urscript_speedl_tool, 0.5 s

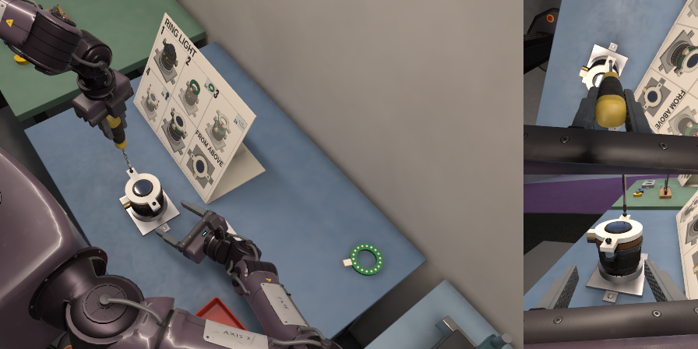R -170 964 478, -80 22 56, 58 0 82, 80. L -285 779 600, 0 100 0, 59 0 80, 28. Base. Camera 1937, 3 85 53, 100 -4 0

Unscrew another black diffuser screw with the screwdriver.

speedl(in_tool([0.000, 0.000, 0.000, 0.00, 0.00, 0.00]), a=5) # right
rq_move(70) # right
speedl(in_tool([-0.001, 0.000, 0.013, 0.00, 0.00, 0.49]), a=5) # left
rq_move(255) # left
set_base([0.000, 0.000, 0.000])
